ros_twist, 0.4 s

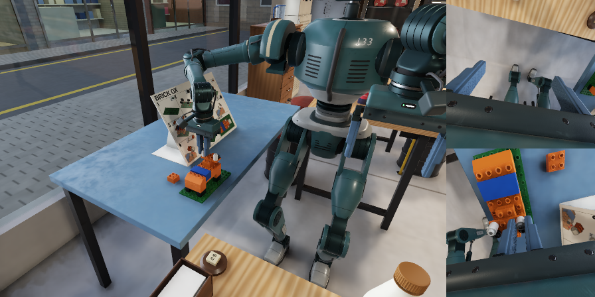R 360 -333 117, 0 0 -100, -1 -100 0, 14. L 512 169 332, 0 0 -100, 0 -100 0, 110. Base. Camera 991 117 575, -74 -44 -50, -51 86 0

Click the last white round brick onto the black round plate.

right_twist: {linear: {x: 0.000, y: 0.000, z: -0.001}, angular: {x: 0.00, y: 0.00, z: 0.00}}
right_gripper: {position: 0.024}
left_twist: {linear: {x: 0.000, y: 0.000, z: 0.000}, angular: {x: 0.00, y: 0.00, z: 0.00}}
left_gripper: {position: 0.110}
cmd_vel: {linear: {x: 0.000, y: 0.000}, angular: {z: 0.000}}
